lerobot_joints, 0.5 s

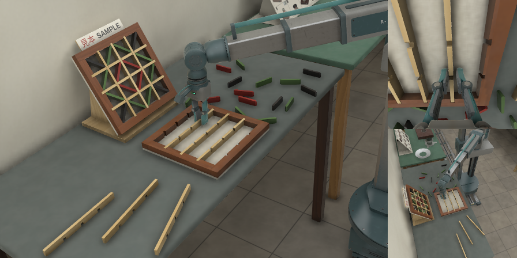R joints 50 83 141 155 1 -83 -50, 535 -572 27, 1 0 -100, 1 -100 0, 16. Torso joints 646. Camera 1592 309 910, -63 -54 -56, -61 79 -9
{"j1.pos": 49.8, "j2.pos": 82.7, "j3.pos": 141.1, "j4.pos": 154.9, "j5.pos": 0.5, "j6.pos": -82.7, "j7.pos": -50.2, "grip.pos": 17, "t1.pos": 646.2}

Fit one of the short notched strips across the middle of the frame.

{"j1.pos": 46.9, "j2.pos": 86.1, "j3.pos": 150.1, "j4.pos": 163.6, "j5.pos": 0.5, "j6.pos": -85.9, "j7.pos": -47.8, "grip.pos": 25, "t1.pos": 646.3}
